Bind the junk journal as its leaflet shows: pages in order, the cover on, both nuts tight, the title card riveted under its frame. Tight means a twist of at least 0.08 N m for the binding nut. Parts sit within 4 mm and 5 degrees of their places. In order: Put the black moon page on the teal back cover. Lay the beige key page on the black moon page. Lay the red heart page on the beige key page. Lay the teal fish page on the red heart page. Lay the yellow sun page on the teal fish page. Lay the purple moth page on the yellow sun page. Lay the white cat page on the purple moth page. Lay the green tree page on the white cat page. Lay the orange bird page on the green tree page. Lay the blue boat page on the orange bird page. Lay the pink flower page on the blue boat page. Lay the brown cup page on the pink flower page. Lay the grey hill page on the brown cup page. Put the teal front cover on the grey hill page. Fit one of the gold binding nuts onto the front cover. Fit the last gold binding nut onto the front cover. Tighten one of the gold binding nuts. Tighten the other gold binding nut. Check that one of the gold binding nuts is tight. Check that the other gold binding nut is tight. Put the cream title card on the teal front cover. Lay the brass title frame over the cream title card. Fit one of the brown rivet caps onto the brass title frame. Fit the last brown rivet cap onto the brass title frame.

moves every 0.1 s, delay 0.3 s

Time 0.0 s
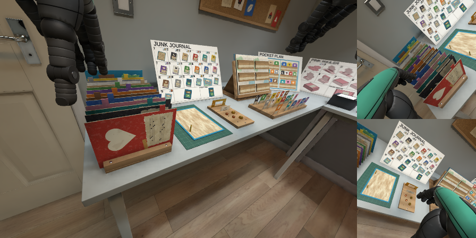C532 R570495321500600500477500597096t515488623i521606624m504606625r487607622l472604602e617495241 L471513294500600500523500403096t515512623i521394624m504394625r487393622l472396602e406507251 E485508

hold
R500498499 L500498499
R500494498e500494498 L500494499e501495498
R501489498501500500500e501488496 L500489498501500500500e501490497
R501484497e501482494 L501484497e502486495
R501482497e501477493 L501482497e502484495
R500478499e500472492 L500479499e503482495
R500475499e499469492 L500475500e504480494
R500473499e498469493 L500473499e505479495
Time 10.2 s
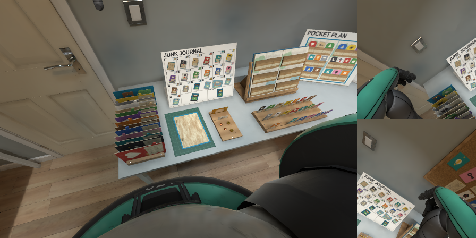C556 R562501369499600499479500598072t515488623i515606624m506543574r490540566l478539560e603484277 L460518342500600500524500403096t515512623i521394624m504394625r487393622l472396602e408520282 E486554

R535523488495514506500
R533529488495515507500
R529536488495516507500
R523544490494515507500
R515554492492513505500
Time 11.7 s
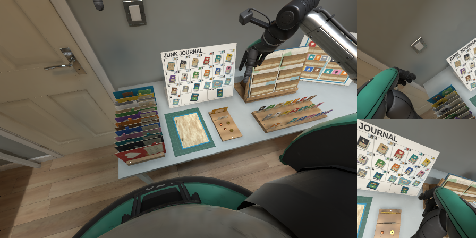C556 R561580358491597479518523596072t515488623i515606624m506543574r490540566l478539560e616550281 L460518342500600500524500403096t515512623i521394624m504394625r487393622l472396602e407520282 E486554

R428510476510485499500e469522517
R435503475510486500500e471516516
R444497476509488502500e474513513
R453495477508490503500e477511510
R463494480507491502500e481508508
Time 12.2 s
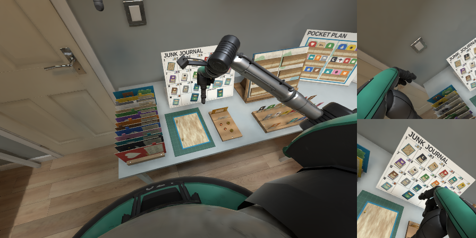C556 R518592346502600495490506599072t515488623i515606624m506543574r490540566l478539560e595569294 L460518342500600500524500403096t515512623i521394624m504394625r487393622l472396602e408520282 E486554

R474495484506493502500e486505505
R484496490503496502500e492503503
R493498495
R498499499
R500500500500500500500
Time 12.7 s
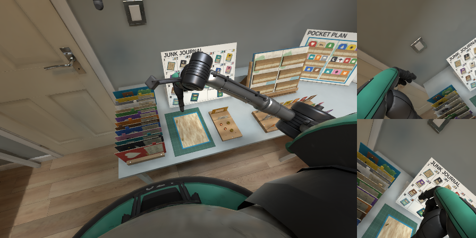C556 R500590338499600506476494597072t515488623i515606624m506543574r490540566l478539560e587573297 L460518342500600500524500403096t515512623i521394624m504394625r487393622l472396602e408520282 E486554

hold
hold
R496501495t500506502i500495502 L495499497e494499496
R488502487t500511502i500489502 L487499492e486494489
R479504478t500511501i500489501 L476499485e475492480
R473506470t500511500i500488500 L468500480e467492471
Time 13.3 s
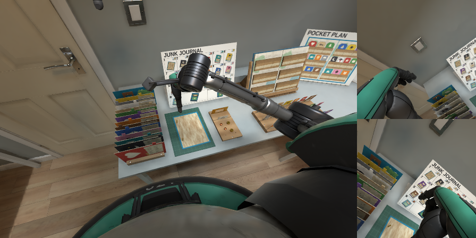C556 R499589337498600507475493597071t515488623i515605624m506543574r490540566l478539560e585573298 L460518342500600500524500403096t515512623i521394624m504394625r487393622l472396602e408520282 E486554

R469506466t500509499i500490499 L464499477e466491466
R468507465t500510500i500489500 L464499477e467492462
R470509467t500511500i500488500 L464499478e470491459
R472511470500500500500t500511500i500488500 L463499478e474494459
R472512473t500510500i500488500 L462497478e478501463
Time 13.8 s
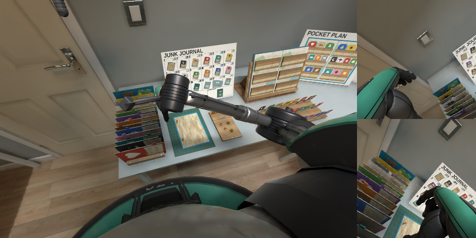C555 R486593323498600507475493597044t515506624i515586625m506543574r490540566l478539560e575578299 L445518333500600500524500403096t515512623i521394624m504394625r487393622l472396602e394517270 E486554

R473515475t500509500i500488500 L462498478e481508466
R474518479t500509500i500488500 L463499477e484509467
R476522482t500510500i501489500 L464499476e486509466
R480520487t500511500i500495500 L469498479e489507469
R486517492t500504500 L475499484
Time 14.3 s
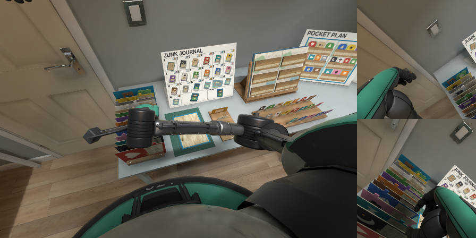C556 R471600308499600507475493597019t515521625i515567626m506543574r490540566l478539560e557584297 L425517321500600500524500403096t515512623i521394624m504394625r487393622l472396602e380515250 E486554

R492512496t501510497i502488496m500500498r500500499l500500498 L482499489
R497508499t500503500i500498500m500501500r500500501l501500500 L488500493
R499503500t500504499i500497499r499500500l501500500 L494500497
Rt501513496i502490496m500500498r500500498l500500498 L498500499
R500500500t499500500i500501500m500499500r501500500l500499500
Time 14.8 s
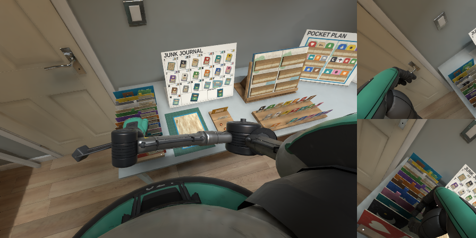C555 R463609303499600507475493597000t516535623i517553624m506543573r490540565l478539559e550587294 L411517312500600500524500403096t515512623i521394624m504394625r487393622l472396602e375519235 E486554

Rt500506498i500496498m500500499r500500499l500500499
Rt499497501i498506502m500500502r500500501l500500501
R501504500t500502500i500499500m500500501
R502512500t501507498i501493498m500500497r500501498l500501498
R502516500t500497501i500503501m500500501r500500501l500500501
R501514499i499505502m500500501r500500501
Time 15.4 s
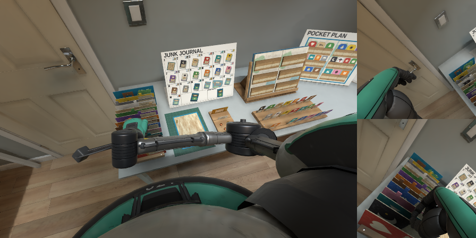C555 R462609303498600507475493597000t515539623i517553624m506544573r490540565l479539559e550587294 L410517312500600500524500403096t515512623i521394624m504394625r487393622l472396602e375520233 E486554

R501510499m500500502l500500501
R500507500l501500500
R500504500
hold
hold
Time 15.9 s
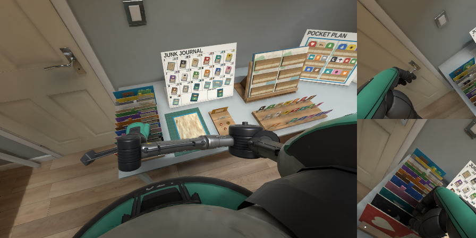C556 R463616303498600507475493597000t515537624i516557626m506543574r490540566l478539560e552588292 L410517312500600500524500403096t515512623i521394624m504394625r487393622l472396602e375519233 E486554

Rt500503500i501496500
Rt500504500i501494500
Rt500504500i501494499
Rt500504500
Rt500502499i500496499
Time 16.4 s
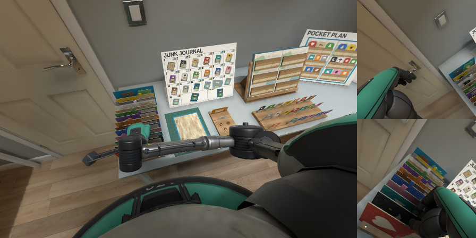C556 R463617303498600507475493597000t515537624i516556626m506543574r490540566l479539559e552589292 L410517312500600500524500403096t515512623i521394624m504394625r487393622l472396602e375519233 E486554

Rt501507497i501492497m500500498r500500498l500500498
R500497500t501508497i502490496m500500497r500500497
R500486500m500500497r500500497l501500497
R500472499i501492497m500500497r500500497
R499457500m500500497r500500497l501500498e486491511
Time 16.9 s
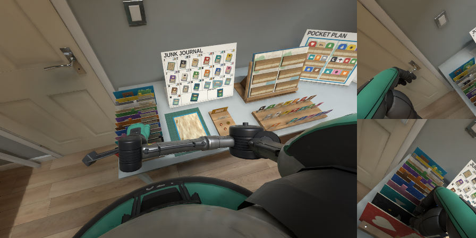C556 R463617303498600507475493597000t515539624i517552626m506544574r490540565l479539559e552589292 L410517312500600500524500403096t515512623i521394624m504394625r487393622l472396602e375519233 E486554

R498450500m500500497r500500497l500500498e482481520
R499458499e486458541
R500470499m500500497r500500497l500500498e491446546
R502476501e494451536
R501477500m500500497r500501498l500501498e494458525
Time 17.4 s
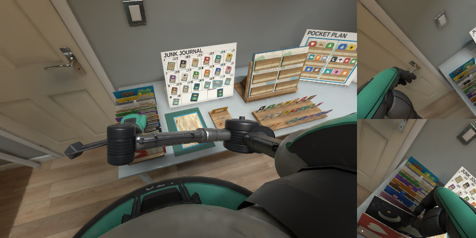C555 R463600303498600507475493597000t515540624i517552625m506544569r491540561l479539555e547584297 L410517312500600500524500403096t515512623i521394624m504394625r487393622l472396602e375519233 E486554

R502476500499501500500e497461520
R509470503496503502500m500501498r499501499l500501499e505462517
R517469507492506503500e516466514
R524483512489509505500e530478509
R529500515487512506500m500501499r500501499l500501499e542485505
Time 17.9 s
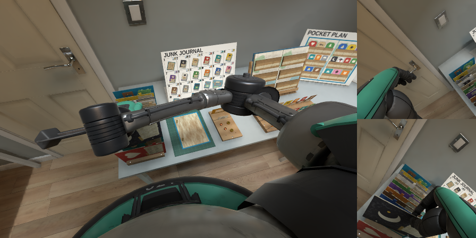C556 R463586303498600507476493597000t515540624i517552625m506544565r491541558l479540552e543559314 L410517312500600500524500403096t515512623i521394624m504394625r487393622l472396602e375519233 E486554

R531508515486513506500e548488502
R531509515486512506500e549489497
R530508515486512507500t501508497r500502499e549498491
R530508514487512507500e547505486
R530508514487512506500e544507483
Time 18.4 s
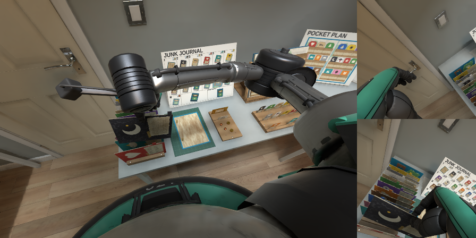C556 R475580308488599489493511599000t515540624i517552625m506545563r490542556l478541551e561548318 L410517312500600500524500403096t515512623i521394624m504394625r487393622l472396602e375519233 E486554

R531508515486512506500e543502481
R531508515486512506500e541501479
R530509514487512506500e537502477
R529509513487512506500e534503475
R529511513487512506500
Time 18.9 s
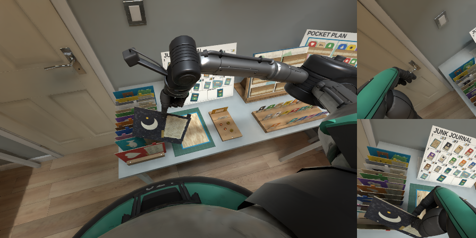C555 R491584315471591469512535593000t515540624i517552625m506546563r490543556l478542551e586548311 L410517312500600500524500403096t515512623i521394624m504394625r487393622l472396602e375519233 E486554

R527513513487512506500
R526514513487512506500
R525515513487512507500
R523516512488512507500
R522517511488511506500
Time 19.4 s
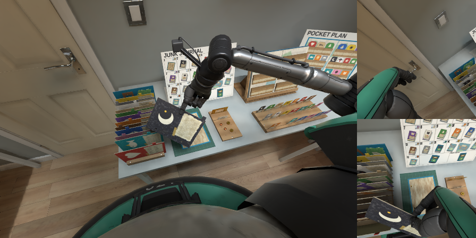C555 R506590322453577457526559577000t515540624i517552625m506546563r490543556l478542551e604549298 L410517312500600500524500403096t515512623i521394624m504394625r487393622l472396602e375519233 E486554

R520518511488511506500
R518520510488512506500
R517522510488512506500
R517523510488511506500
R516523509488511506500
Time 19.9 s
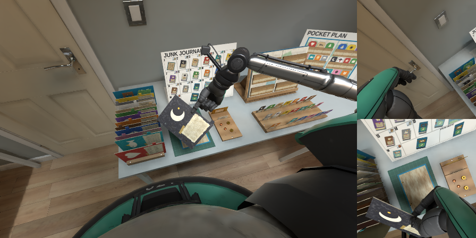C555 R517598328434559453532578554000t515540624i517552625m506546563r490543556l478542551e612546289 L410517312500600500524500403096t515512623i521394624m504394625r487393622l472396602e375519233 E486554

R515524509488511506500
R513526509488511505500
R511528509488511505500
R510529508488511506500
R510529508489511506500
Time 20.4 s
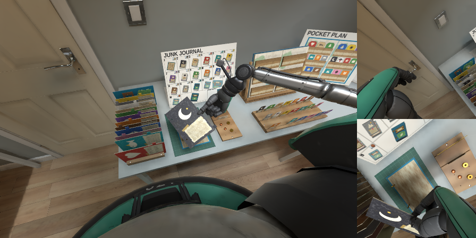C556 R525610333419540457530591528000t515540624i517552625m506546563r490543556l478542551e614548285 L410517312500600500524500403096t515512623i521394624m504394625r487393622l472396602e375519233 E486554

R510528508489510505500
R509524506490509505500
R507520504492508504500
R505514504495506502500
R503508503497504501500
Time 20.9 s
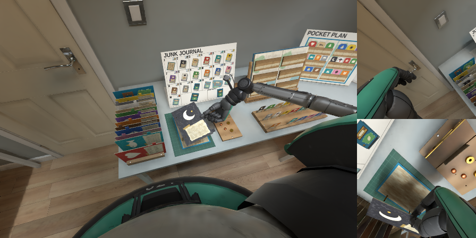C556 R531625338408522468523597501000t515540624i517552625m506546563r490543556l478542551e611556286 L410517312500600500524500403096t515512623i521394624m504394625r487393622l472396602e375519233 E486554

R501503501
hold
R500500500500500500500
hold
hold
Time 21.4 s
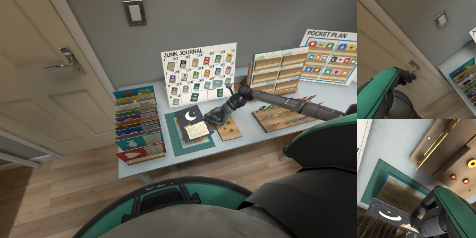C556 R533631340404515475518598490000t515540624i517552625m506546563r490543556l478542551e608560286 L410517312500600500524500403096t515512623i521394624m504394625r487393622l472396602e375519233 E486554

R499502499
R498506499
R498508498500501501500e499501501
R498508497501501501500
R499507498
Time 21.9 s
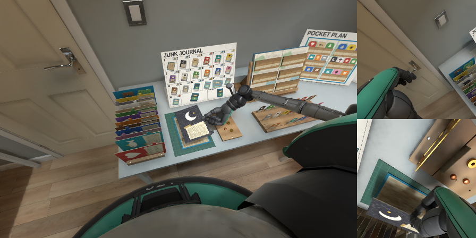C556 R533632340404515475518598490000t515540624i517552625m506546563r490543556l478542551e608560286 L410517312500600500524500403096t515512623i521394624m504394625r487393622l472396602e375519233 E486554

R499506499
R498505499
R497505499
R498505499
R499504500
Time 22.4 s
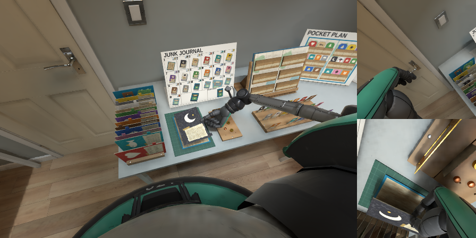C556 R532636339404515476517598491000t515540624i517552625m506546563r490543556l478542551e607561286 L410517312500600500524500403096t515512623i521394624m504394625r487393622l472396602e375519233 E486554

R499505500
R499505500
R500503500
hold
hold
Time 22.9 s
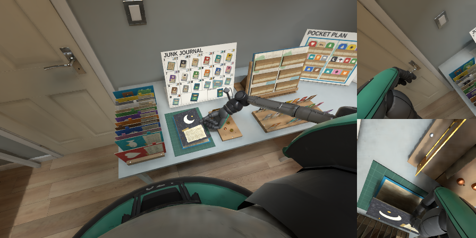C556 R531639339404515476517598491000t515540624i517552625m506546563r490543556l478542551e606563287 L410517312500600500524500403096t515512623i521394624m504394625r487393622l472396602e375519233 E486554

Rt502507498i501494498
Rt500502499i500498499
Rt500499500i500501500
Rt500499500i500501500
Rt500498500i500502500
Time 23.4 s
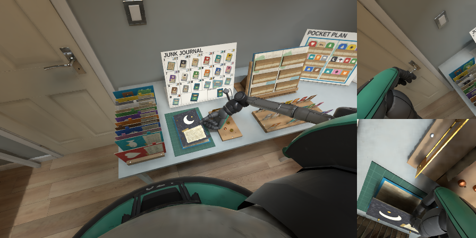C556 R531639339404515476518598491000t515540624i517552625m506546563r490543556l478542551e606563287 L410517312500600500524500403096t515512623i521394624m504394625r487393622l472396602e375519233 E486554

Rt500498500i500502500
Rt500497500i499504500
Rt500499500i499503500
hold
hold
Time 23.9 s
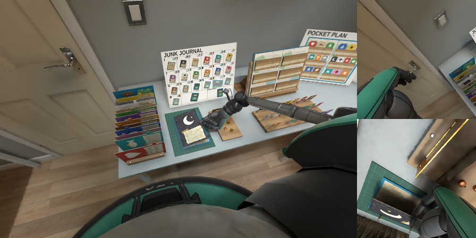C556 R531639339404515476517598491000t515537624i517554625m506546563r490543556l478542551e606563287 L410517312500600500524500403096t515512623i521394624m504394625r487393622l472396602e375519233 E486554

R501500500
R505499501
R511496502
R515487504503498498500
R514478505506495497500
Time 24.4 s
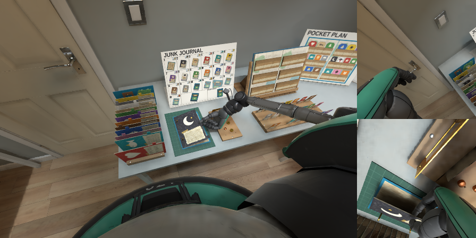C556 R532639339404515476517598491000t515536624i516557625m506546563r490543556l478542551e606563287 L410517312500600500524500403096t515512623i521394624m504394625r487393622l472396602e375519233 E486554

R504470505509491495500i500502500m500500502r500499502l500499501
R492466505511489494500t500499500i500499500m500498512r500497511l501497509
R482467506513488493500t500500501i500500501m500498508r500498507l501498506
R477471506513488493500i500499500
R474475507513488494500m500500502r500500502l500500502
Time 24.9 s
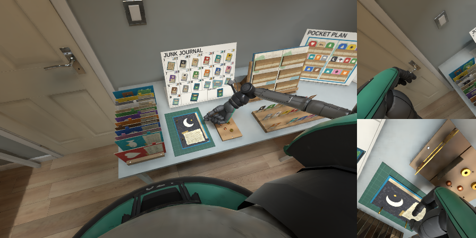C556 R536629341408523469523597503001t515536624i516558625m506545564r490542557l478541552e610557286 L410517312500600500524500403096t515512623i521394624m504394625r487393622l472396602e375519233 E486554

R472478507513487494500
R470478507513487493500i500501500m500500502
R469477507513488493500r500500501
R469477507513488494500e484497518
R469478507513488494500
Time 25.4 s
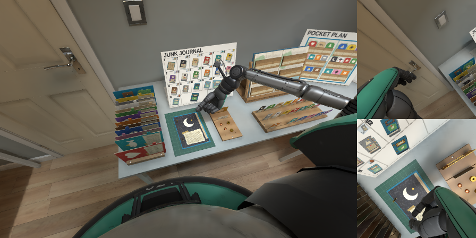C556 R522614345422546456532588535000t515536625i516557625m506543574r490541565l479539559e606554293 L410517312500600500524500403096t515512623i521394624m504394625r487393622l472396602e375519233 E486554

R469479506513488493500
R469481505513488493500
R470483505513488494500
R471484504513488494500
R471486503513489493500
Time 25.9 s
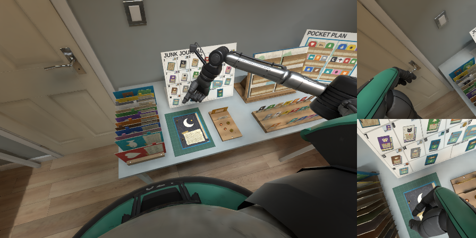C555 R508605348438563454531574560000t515536625i516557626m506544574r490541566l479539559e598554301 L410517312500600500524500403096t515512623i521394624m504394625r487393622l472396602e375520233 E486554

R471488501513488493500
R471490501513488494500
R472493500513488494500
R473495499514488494500e477494512
R474497498514488493500e478493510
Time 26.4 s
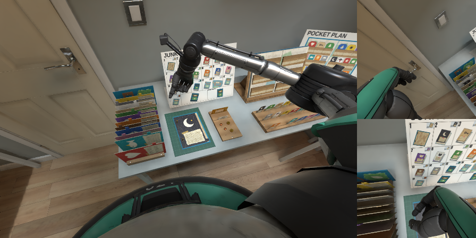C555 R493598350457581459523553581000t515536625i516557626m506544574r490541566l479539559e586552310 L410517312500600500524500403096t515512623i521394624m504394625r487393622l472396602e375519233 E486554

R475500498513488493500
R475501497513488494500
R475503496513489494500
R475502496513488494500
R475502497514488493500
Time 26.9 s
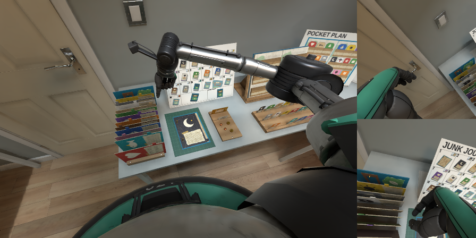C555 R478597350477594475506527596000t515536625i516557626m506544574r490541566l479539559e570550316 L410517312500600500524500403096t515512623i521394624m504394625r487393622l472396602e375520233 E486554

R475504497514488493500
R475508496513488494500
R475511496512489494500e477499502
R478516496510491495500e479502500
R483520497507494497500e483505498
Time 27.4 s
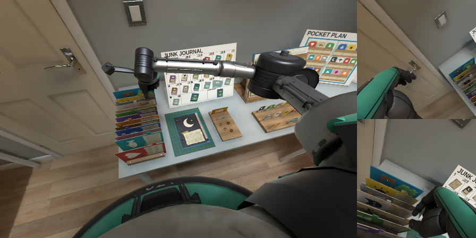C555 R466599349492599494488505599000t515536625i516557626m506544574r490541566l479539559e560550318 L410517312500600500524500403096t515512623i521394624m504394625r487393622l472396602e375520233 E486554

R490518498504497499500
R494512499
R498506499
hold
hold
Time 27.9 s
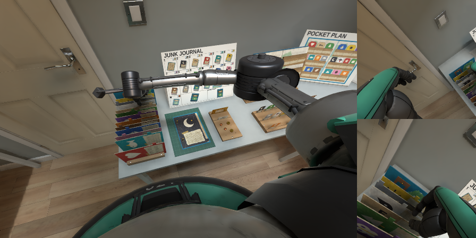C555 R457608349498600506476493597000t515536625i516557626m506544574r490541566l479539559e550551318 L410517312500600500524500403096t515512623i521394624m504394625r487393622l472396602e375520233 E486554

hold
R499507500
R499515501
R499516500
R498512499
R498509499
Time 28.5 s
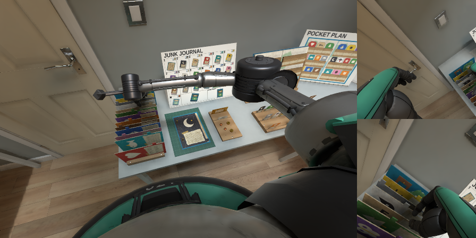C555 R456611348498600506476493597000t515536625i516557626m506544574r490541566l479539559e549554317 L410517312500600500524500403096t515512623i521394624m504394625r487393622l472396602e375520233 E486554

R499507500
hold
hold
Rt500504500i500497500
Rt500507500i500495500
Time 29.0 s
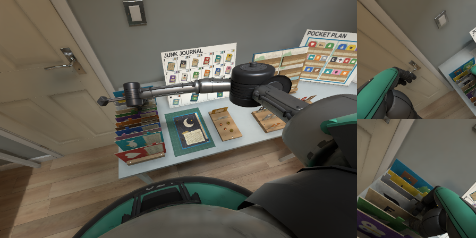C555 R456617348498600506476493597000t515536625i516557626m506544574r490541566l479539559e548556316 L410517312500600500524500403096t515512623i521394624m504394625r487393622l472396602e375520233 E486554

Ri500495500
Rt501504499
Rt501507497i501493497m500500499r500500499l500500499
Rt501510496i502490496m500500497r500500497l501500497
R500498500
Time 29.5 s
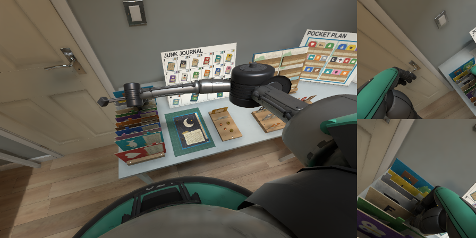C555 R456617348498600507476493597000t514540625i516555626m506544574r490541566l479539559e548556316 L410517312500600500524500403096t515512623i521394624m504394625r487393622l472396602e375520233 E486554

R500487499m500500497r500500497l501501497
R499473499m500500497r500500497e502487505
R499458499m500500497l500500498e502480507
R500448500m500500497r500500497l500500498e502477507
R500443501e502475506
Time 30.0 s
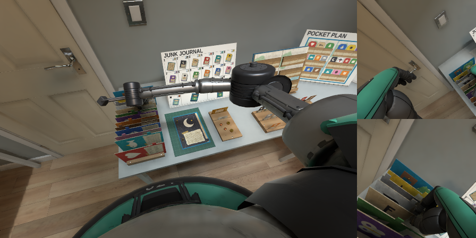C555 R456615348498600507476493597000t515542624i517553626m506544571r490541563l479539556e548555316 L410517312500600500524500403096t515512623i521394624m504394625r487393622l472396602e375520233 E486554

R502445501m500500497r500501497l500501498e502476505
R508451501497502501500e507480504
R516462501493506503500m500500497r499501498l500501498
R525481501489509505500
R531498502487511506500
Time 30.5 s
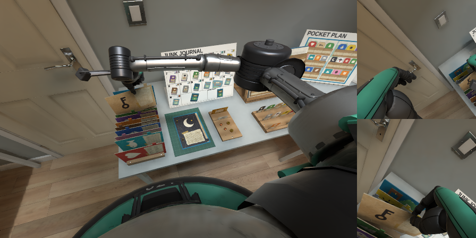C555 R456588348498600507476493597000t515542624i517553626m506544566r490541559l479540553e549543320 L410517312500600500524500403096t515512623i521394624m504394625r487393622l472396602e375520233 E486554

R533508502486512506500t502509497m500501499r500501499l500501499
R532509501486512506500
R532509501487513506500
R532508501487513506500e530506493
R532508501486512506500e530505492
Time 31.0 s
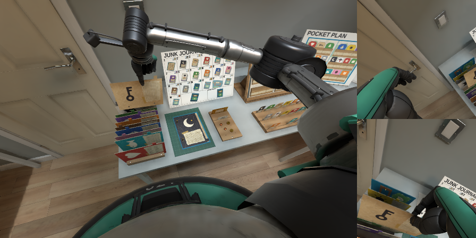C555 R468580348488599489492510599000t515542624i517553626m507544563r490542556l478541551e561543320 L410517312500600500524500403096t515512623i521394624m504394625r487393622l472396602e375520233 E486554

R532508500486512507500e529506490
R531509500486512507500
R530509501486512506500
R530510500487512506500
R529511499487511506500
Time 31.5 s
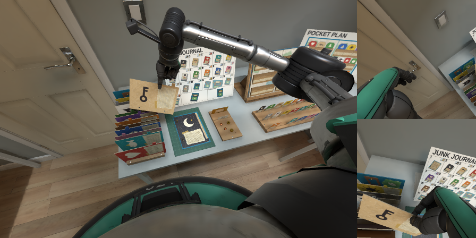C556 R485584348471591470512535593000t515542624i517553626m507545563r490542556l478542551e577547315 L410517312500600500524500403096t515512623i521394624m504394625r487393622l472396602e375519233 E486554

R528512499487511506500
R527513499487512506500
R527514498487512506500
R526516497487511506500
R525517496487511506500
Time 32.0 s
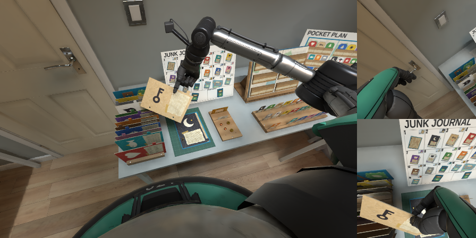C556 R500589347453577457525558577000t515542624i517553626m507545563r490542556l478542551e591550307 L410517312500600500524500403096t515512623i521394624m504394625r487393622l472396602e375519233 E486554

R524518496487511506500
R523519496488512506500
R522521495488511506500
R521523493488511506500
R520523493488511506500
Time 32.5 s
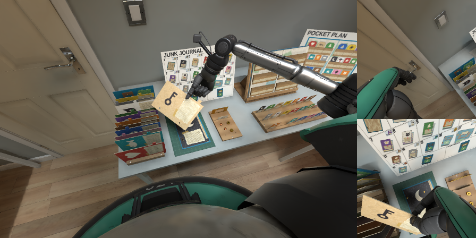C556 R513598345435560453532578554000t515542624i517553626m507545563r490542556l478542551e602552298 L410517312500600500524500403096t515512623i521394624m504394625r487393622l472396602e375519233 E486554

R518524493488511506500
R516526493488511506500
R515528491488511506500e506501491
R515528491488511506500
R515529491488511506500
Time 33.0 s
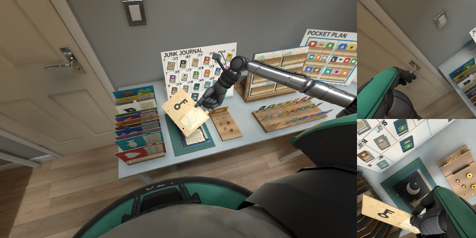C556 R523609342419541457531591528000t515542624i517553626m507545563r490542556l478542551e609553290 L410517312500600500524500403096t515512623i521394624m504394625r487393622l472396602e375519233 E486554

R515530490488510505500
R512525491490509505500
R509520493493508504500
R507515495494506503500
R505510496496504502500
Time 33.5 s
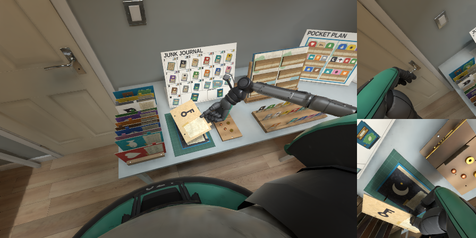C555 R531624337408523467524597501000t515542624i517553626m507545563r490542556l478542551e611556285 L410517312500600500524500403096t515512623i521394624m504394625r487393622l472396602e375519233 E486554

R503505498
hold
hold
hold
R497505499501502500500
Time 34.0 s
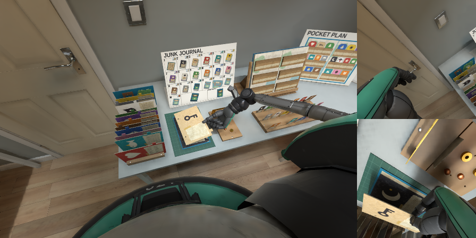C555 R534631335404515475518598490000t515542624i517553626m507545563r490542556l478542551e611558283 L410517312500600500524500403096t515512623i521394624m504394625r487393622l472396602e375519233 E486554

R496509498502504501500
R497509498
R498507499
R498506500
R499505500
